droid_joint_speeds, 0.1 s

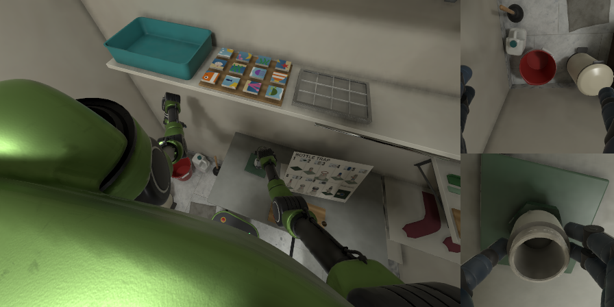R joints -30 24 43 -12 -30 -161, 561 49 63, -3 -1 -100, -94 -35 3, 54, tips 0 -36 145, 12 36 147, -12 35 147. L joints 41 32 54 -28 -115 -46, 442 593 198, 0 0 -100, -100 0 0, 126, tips 0 75 145, 12 -74 147, -12 -74 147. Torso joints 843. Base. Camera 91 32 1029, 41 20 -89, 45 -89 0

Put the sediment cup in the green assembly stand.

[-0.04, -0.25, 0.74, -0.23, -0.56, 0.44, 0.47, 0.000, -0.063, 0.000, 0.000, 0.049, -0.002, 0.000, 0.058, 0.000, 0.00, -0.01, 0.02, 0.00, -0.01, -0.01, 0.00, 0.000, 0.000, 0.000, 0.000, 0.000, 0.000, 0.000, 0.000, 0.000, 0.000, 0.000, 0.000, 0.00]
